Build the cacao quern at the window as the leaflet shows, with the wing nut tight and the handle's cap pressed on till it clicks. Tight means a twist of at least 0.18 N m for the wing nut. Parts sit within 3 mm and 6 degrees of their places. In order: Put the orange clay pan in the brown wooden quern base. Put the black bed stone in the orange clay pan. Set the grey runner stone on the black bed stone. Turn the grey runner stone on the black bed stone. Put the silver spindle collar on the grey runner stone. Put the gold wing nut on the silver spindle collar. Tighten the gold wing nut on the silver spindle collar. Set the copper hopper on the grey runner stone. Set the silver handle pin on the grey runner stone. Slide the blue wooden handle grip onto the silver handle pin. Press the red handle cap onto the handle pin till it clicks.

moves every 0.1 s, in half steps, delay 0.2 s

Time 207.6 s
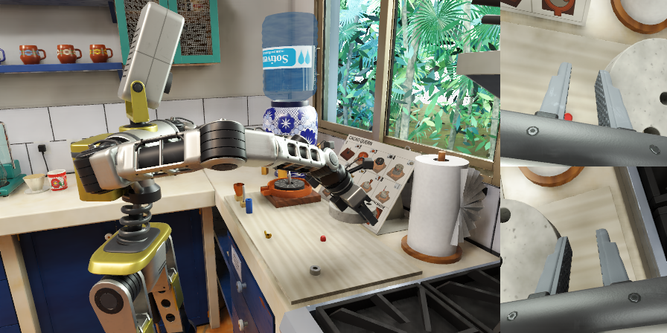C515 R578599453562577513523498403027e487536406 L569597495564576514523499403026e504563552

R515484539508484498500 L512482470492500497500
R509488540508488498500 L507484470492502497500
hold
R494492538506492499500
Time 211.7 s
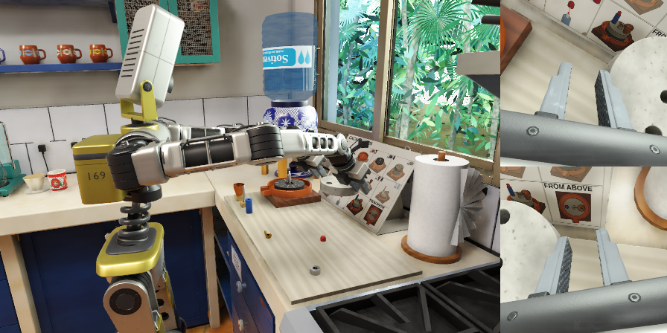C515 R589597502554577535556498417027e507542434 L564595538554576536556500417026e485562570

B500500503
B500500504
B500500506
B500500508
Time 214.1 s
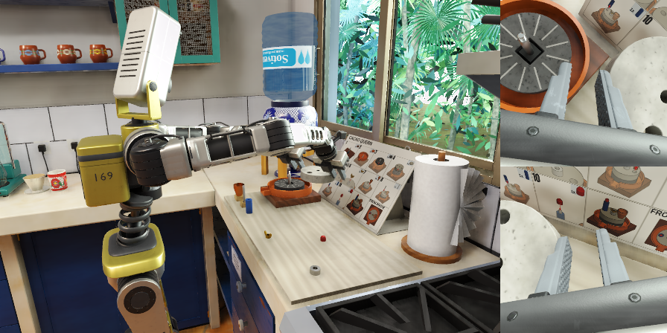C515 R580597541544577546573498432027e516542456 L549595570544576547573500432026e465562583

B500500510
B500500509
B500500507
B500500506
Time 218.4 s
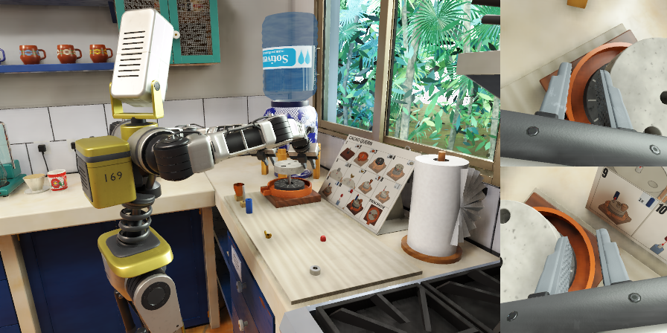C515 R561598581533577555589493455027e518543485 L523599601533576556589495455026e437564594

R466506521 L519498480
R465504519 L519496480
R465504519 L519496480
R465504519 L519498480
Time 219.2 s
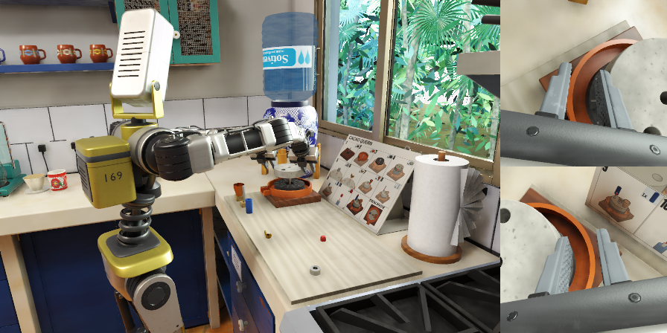C515 R561602582533577555589494455027e518545485 L523602602533576556589495455026e437566594

R465506519 L521496479
R466506521 L521498479
R466506521 L518496478
R465504519 L518496478
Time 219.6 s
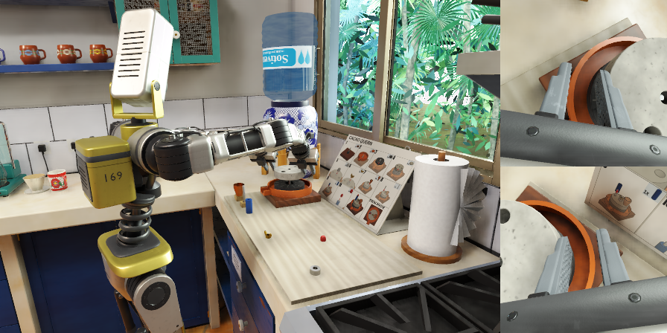C515 R561604581533577555589494455027e518546485 L523604602533576556589495455026e436567594

R465504519 L519496480
R463506520 L519498480
R463506520 L521498479
R463506520 L521498479
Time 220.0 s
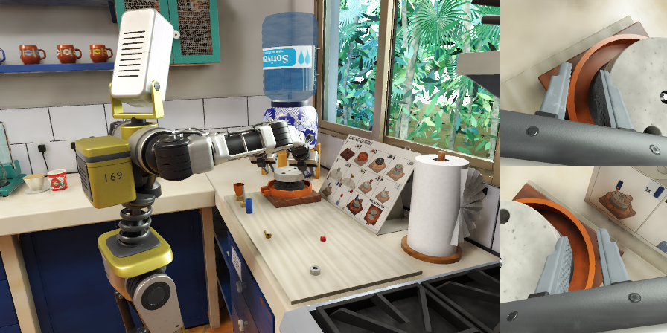C515 R561606582533577555589494455027e518547485 L522606601533576556589495455026e436568594

R463506520 L521498479
R463506520 L521498479
R463506520 L520496477497508490500
R464506522 L520496477
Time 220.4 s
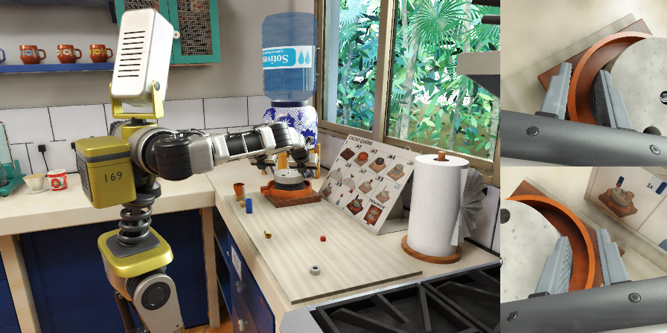C515 R561608581534577555589493455027e518548486 L523609602533576556589495455026e436569594

R463506520 L520496477
R465506519 L521496479
R465506519 L521496479
R464506522 L521498479
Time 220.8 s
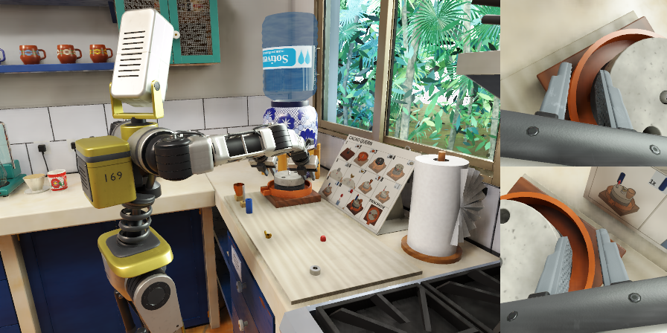C515 R561610582534577555589493455027e518550486 L523610601533576556589495455026e436570594

R464504522 L521498479
R463504520 L521496479
R465508519 L521498479
R466510521 L521500479
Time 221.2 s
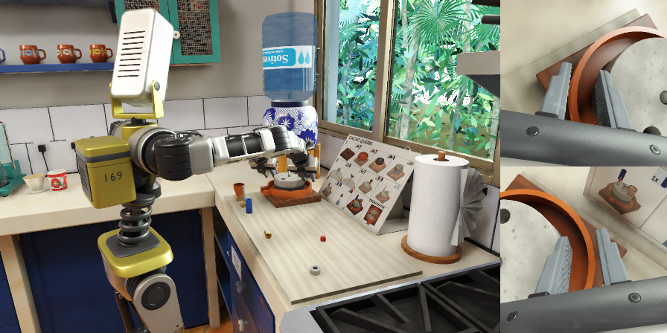C515 R561612582534577555589493455027e518551486 L523612602533576556589495455026e436571593

R500500500500500500500 L500500500500500500500
hold
hold
hold
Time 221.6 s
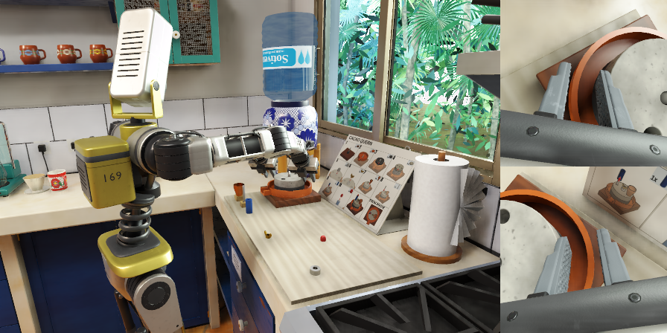C515 R562612581534576555589493454030e518551486 L522612602533575557590495456029e436571593

hold
hold
R498498501502500504500 L502498499501502502500
R501494497504500507500 L499496503500504504500
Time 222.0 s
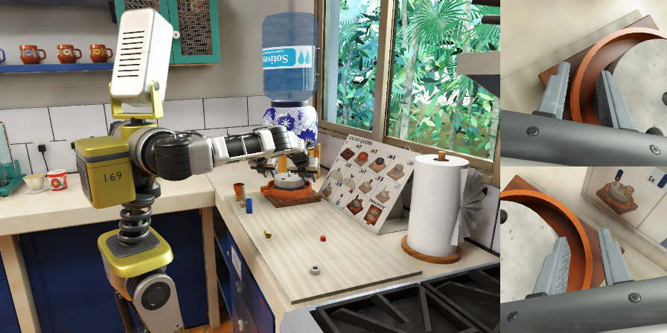C515 R562612581534576555589493454030e518551486 L522612602533576557589495456029e436571593

R504494494504502509500 L497496508501506506500
R504498489504508507500 L497496513501510506500
R500500487503516505500 L503500514502516504500
R497498484501522502500 L508500516501522502500
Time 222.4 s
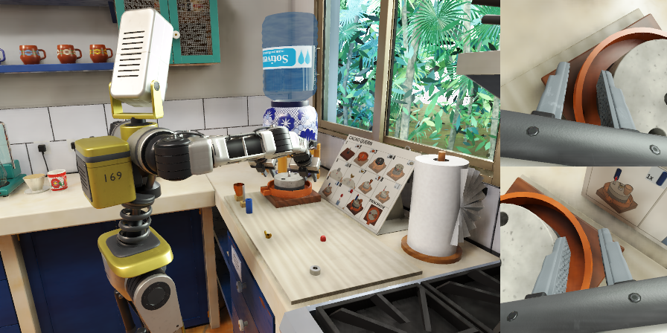C515 R562611580531577556588499452030e519551485 L522612603532576556588499452030e436570594

R493500481500524500500 L511500517500524500500
R488498481500524500500 L514500515499524498500
R488500484500524500500 L515500513500524500500
R486500485500524500500 L515500513500524500500
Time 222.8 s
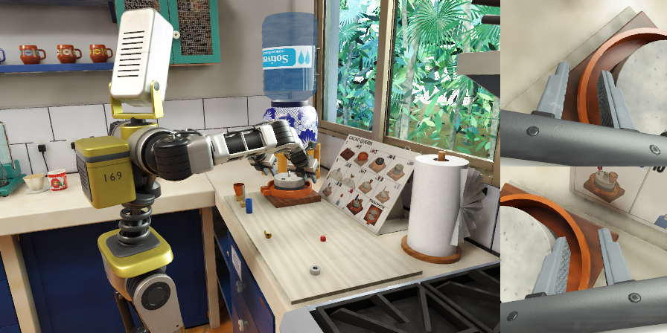C515 R561611577539577551579500439030e519547483 L523612607540577551579500439030e432569597

R484502486500524500500 L515498513500524500500
R487502487500526500500 L516500514500524500500
R485502487498526501500 L518500514500526500500
R484500486498524501500e496502506 L517500512500526500500
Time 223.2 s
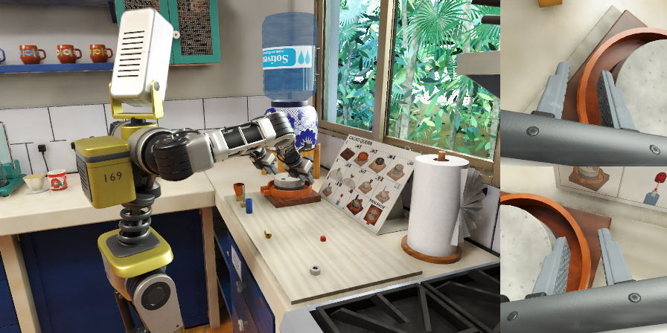C515 R558611573548576543566500425030e518542484 L527612609548577542566500425030e430569599

R482500486500524500500 L517498512499524498500
R483502488500524500500 L517498512499524498500
R482498491500524500500 L518500509500524500500
R481500489500524500500 L519502506500524500500
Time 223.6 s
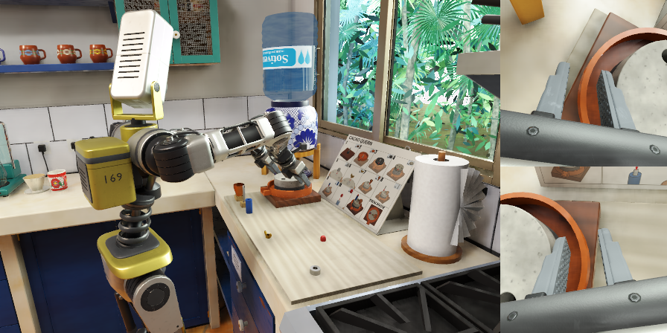C515 R555612570555577533551500414030e517541486 L531612612556577532550500414030e428569600

R482500491500524500500 L521500505500524500500
R485500492500526500500 L519498506500524500500
R481500494500526500500 L520500504500524500500
R479500495498524501500 L521500501500524500500
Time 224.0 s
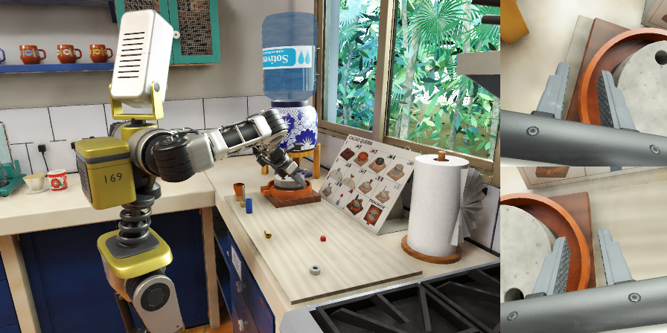C515 R551611568560577522534500406030e515540489 L535612614560577521534500406030e429568599

R480502496498522501500 L520500499502524499500
R482502500500520500500 L517500498502522499500
R487502500500516500500 L513502498500516500500
R491500500500512500500 L510500497500512500500
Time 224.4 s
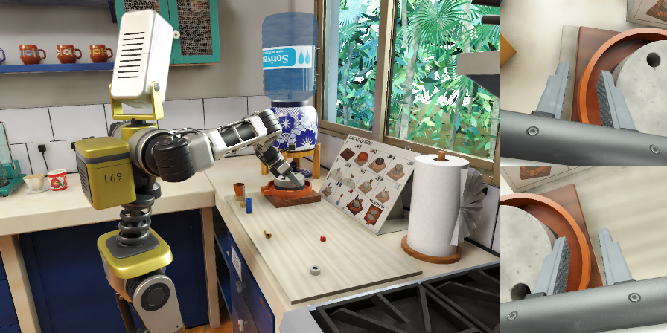C515 R547612567563577510516500401030e511541494 L539612614563577510516500401030e433568597

R496500500
R497500499500502500500
hold
hold
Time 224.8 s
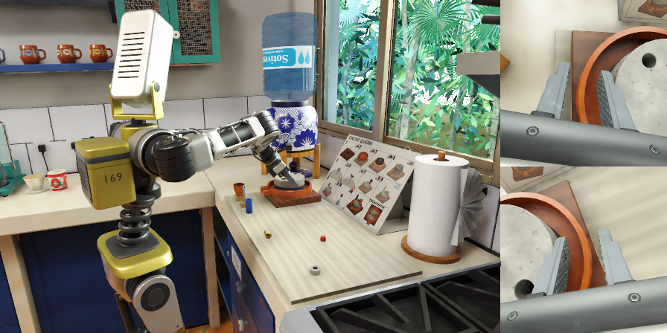C515 R545612567564577506509500400030e509542497 L541612614564577506508500400030e436568595

R501500502 L500502500
R500504504 L501504497
R500506509 L501506493
R501504511 L501504488
R498502510 L502502490
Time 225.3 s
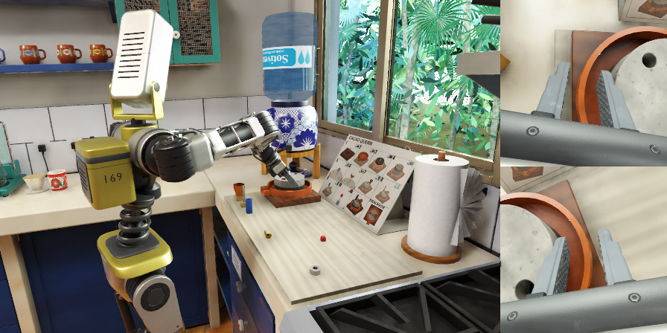C515 R545612567564577506509500400030e509542497 L541612614564577506509500400030e436568595

R497500513 L501500488
R497502513 L503500487
hold
hold
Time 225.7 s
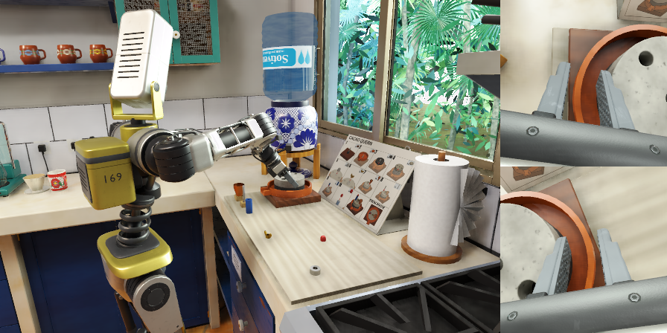C515 R545612568564577504508499400029e507544499 L541613613564577507509501400029e435568595

R497502513 L503500487
hold
hold
hold
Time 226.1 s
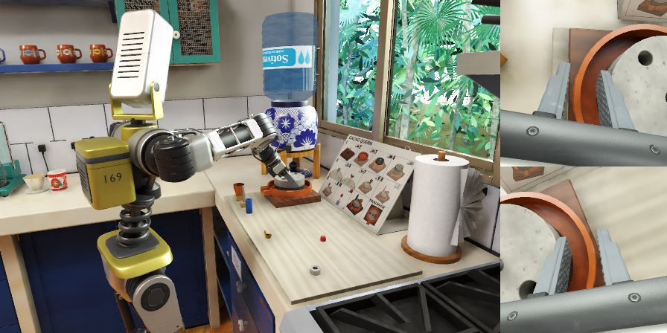C515 R545612569564577504507499400028e507544499 L541613613564577507510501400029e435568595

hold
R499500512503494501500 L502500486497500499500
R502500513503488501500 L499498485497496499500
R507500514503484501500 L495498485497490499500
R507498514503482501500 L494498483497488499500
R508498516504478500500 L494498483496486500500
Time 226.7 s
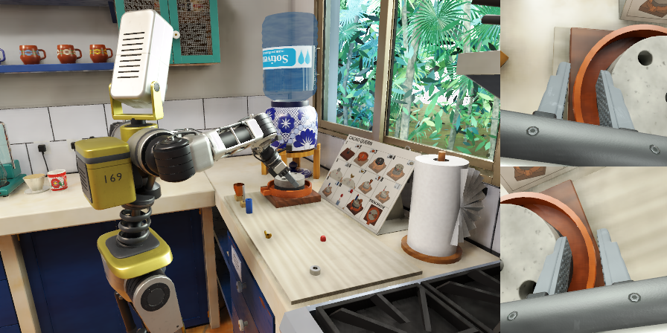C515 R546612569564577506510499401028e508544498 L540613613564577509512501401028e434568596

R511500517504476500500 L491496482496484500500
R509498518503478501500 L491496482496484497500
R507498519503478501500 L491496482496484497500
R507498519504476500500 L493496481497484499500
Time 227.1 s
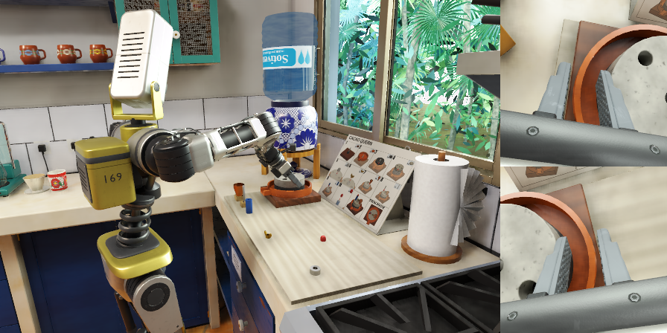C515 R548612569563577515524499403028e511543495 L537613612562577517525501403028e432568598

R507498519504476500500 L493496481497484499500
R505498520503478501500 L493494481496484497500
R503498521504478503500 L492494479496484497500
R502500521504476503500 L495494480497482499500
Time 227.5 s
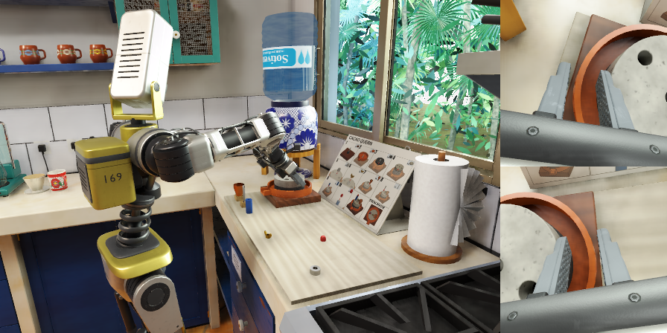C515 R552612571560577523538499407028e514543491 L534613612559577526539501408028e430568599

R502500521504476503500 L495496480497482499500
R502500521504478500500 L495496480496484497500
R502500521504478500500 L496496478496484497500
R501500524504476503500 L496496478496484497500
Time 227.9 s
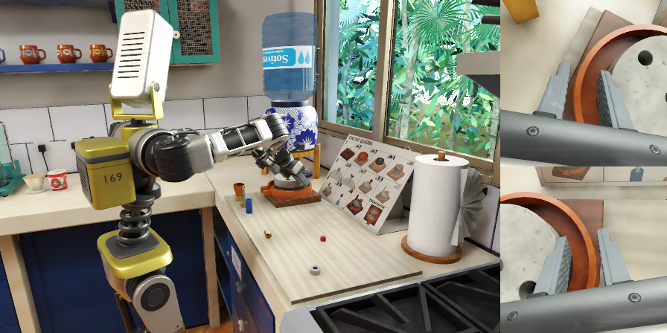C515 R554612572555577532551499414029e516543488 L531613610554577535553501415028e430569599

R499500525504476503500 L496496478498484496500
R496500524503478501500 L497496477499484498500
R496500524503478501500 L498496479497484499500
R496500524504478503500 L498496479496484497500
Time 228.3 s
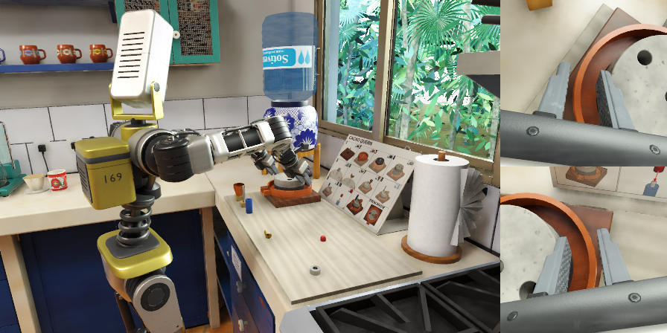C515 R557612575550577540563499423028e517545486 L528613608549576542564501423028e430569598

R497500526504478503500 L498496479496484497500
R497500526504476503500 L497496477496484497500
R494500525504476503500 L498496479498484496500
R494500523503478501500 L498496479498484496500
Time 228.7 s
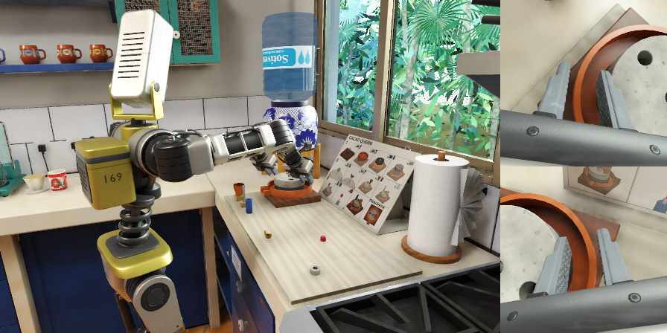C515 R559612577544577547573499432028e518547485 L526613606542577549575501434028e433570596

R492502524503478501500 L498496479496482497500
R493502526502478504500 L501496479496484497500
R492502524502480504500 L502496481499486498500
R488502521501484502500 L503496483499488498500
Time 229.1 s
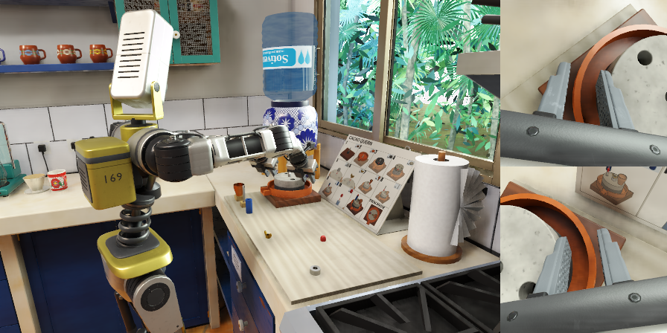C515 R561612580537577553583499444029e519551485 L523613604534577554584501446029e435570594

R487502520503488501500 L504496485498492496500
R486502516504492503500 L505496488
hold
R484502512501496502500
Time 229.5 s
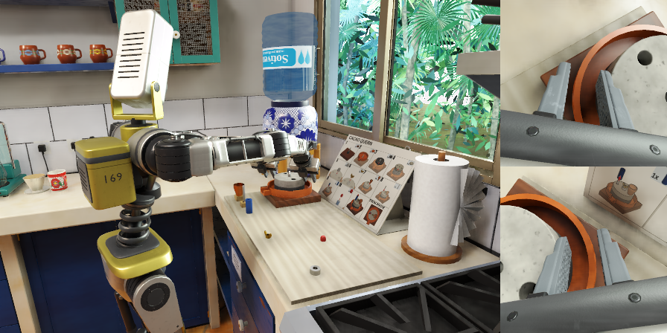C515 R562612582531577556588499453029e518555486 L522613602528576558589501455029e438570592

hold
hold
R484502508502500504500 L509494496498504496500
R484502508502504504500 L510494497498506496500
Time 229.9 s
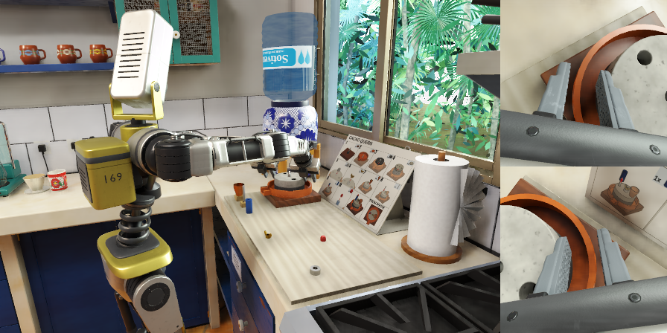C515 R562612582530577557589499454029e517555487 L522613602528576558589501455029e438570592

L510494497499506498500
R484502508 L507494496
R489502505500498500500 L504496498
R497500504499500498500 L499498503499500498500
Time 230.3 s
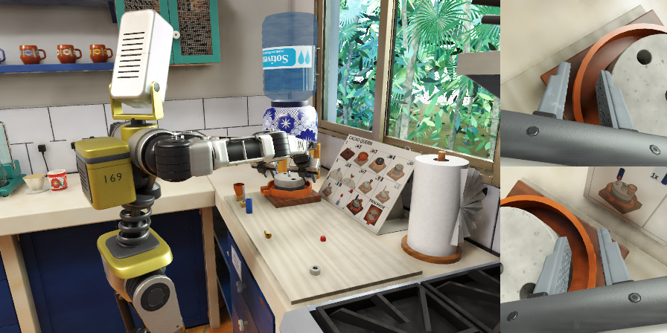C515 R562612582532577556587500451029e518554486 L522613602529577557588502453029e438570592

R505500497 L494500505
R513496494 L489498510
R514484493 L488488508
R507470496 L493472504
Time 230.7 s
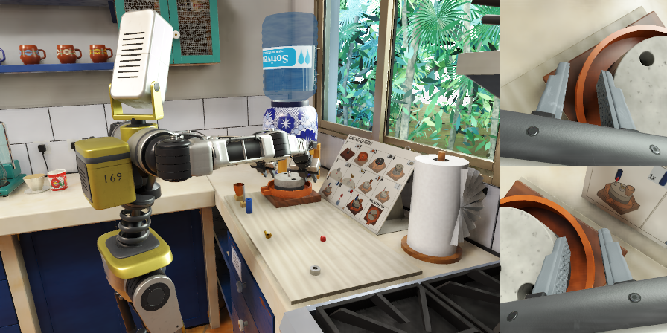C515 R563612582532577556587499451030e518554486 L521612603529577557588501453030e437570593

R504452498 L494454501
R504442498e503464496 L493440504
R503440492 L494438501e501464506
R499446480 L496444497498500501500
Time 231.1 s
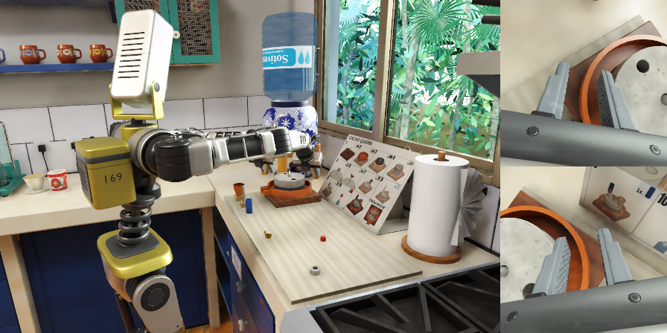C515 R565604581532577556587499452030e518551485 L519605604530577557588501453030e435568595

R495460462498502501500 L498462492496504504500
R487476446 L501480484491510509500
R481486438497502504500 L501490479488512508500
R477492431497502504500 L502496477488510508520
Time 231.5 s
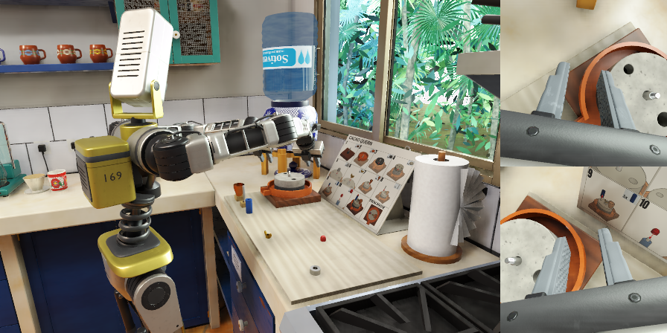C515 R564594575533577555587498451030e521542479 L519594602529579554587501451030e435561596

R476494429496502502500 L502500477488510508500
R476494429497502504500 L504500476490512507500
R476496429497504504500 L502498477490512507500
R475496432 L499496476488510508500
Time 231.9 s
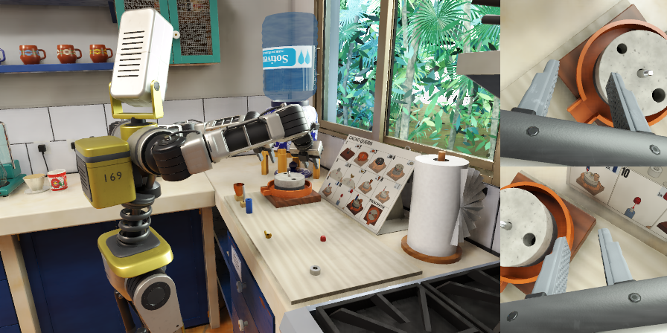C515 R559592559532578553586499449030e525535463 L519594597528585544582502443050e436560596

R477496431496502502500 L499498476488510508500
R477496431496502504500 L502498477489512510500
R477496431497502504500 L502498477489512510500
R476496429496502502500 L502498477488510508500
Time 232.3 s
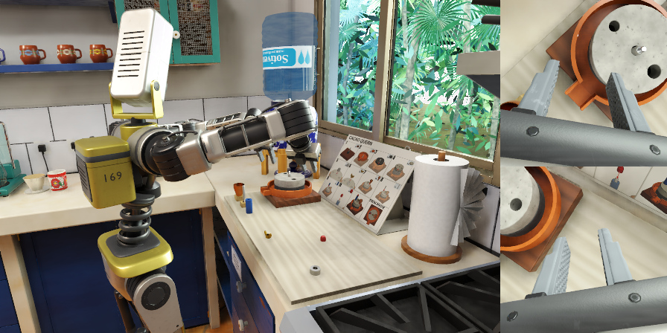C515 R554591544532580551585499447030e526531448 L519593592527590534577502436050e438559595

R476496429496504502500 L500498478488510508500
R476496429496504502500 L500498478488512508500
R479496430496502502500 L499500476491512509500
R480498432497504504500e480502436 L499502476493512508500
